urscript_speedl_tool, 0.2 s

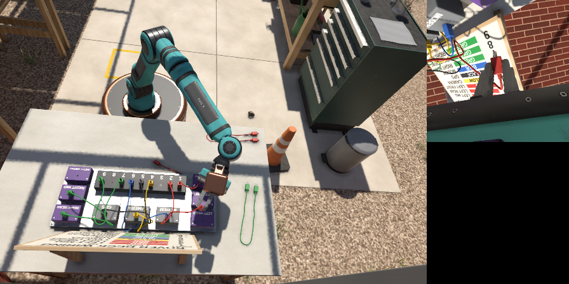R 88 882 277, -39 44 -81, 90 0 -44, 16. Camera 1889, 12 85 52, 99 -14 0

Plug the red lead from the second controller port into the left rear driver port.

speedl(in_tool([0.161, 0.061, 0.078, 0.16, -0.35, 0.10]), a=5)
rq_move(255)
